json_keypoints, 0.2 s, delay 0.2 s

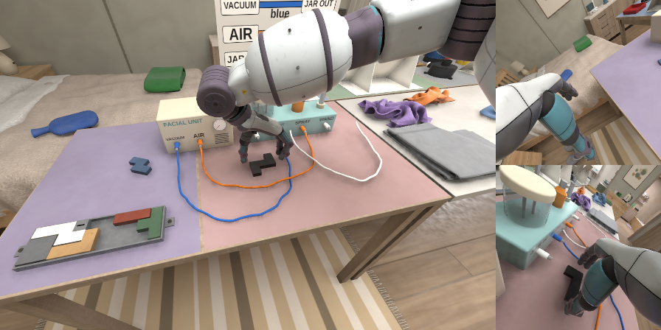R 689 -200 841, 0 -1 -100, -5 -100 1, 95, tips 22 0 153, 30 116 154, 6 116 155. L 721 570 985, 2 0 -100, -100 9 -2, 119, tips 21 14 152, 30 -128 154, 6 -130 155. Camera 257 -24 1236, 70 -21 -69, -29 -96 0
{"right": {"points": [689.0, -198.8, 961.1, 692.4, -142.8, 840.5, 686.1, -257.7, 841.8], "thumb": [21.7, 0.4, 153.4], "index": [30.0, 115.7, 154.3], "middle": [5.9, 116.1, 154.5]}, "left": {"points": [718.6, 570.4, 1104.7, 651.9, 576.0, 983.3, 790.3, 564.2, 986.2], "thumb": [21.0, 13.8, 151.5], "index": [30.2, -128.2, 154.1], "middle": [5.6, -129.9, 154.8]}}

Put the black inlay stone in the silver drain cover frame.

{"right": {"points": [688.7, -198.9, 944.0, 692.0, -142.9, 823.3, 685.7, -257.9, 824.7], "thumb": [21.6, -0.4, 153.3], "index": [30.0, 115.8, 154.3], "middle": [5.8, 116.4, 154.5]}, "left": {"points": [718.4, 570.7, 1103.5, 651.7, 576.2, 982.2, 789.8, 564.4, 984.9], "thumb": [21.0, 14.2, 152.2], "index": [30.2, -129.1, 153.6], "middle": [5.6, -129.3, 154.7]}}
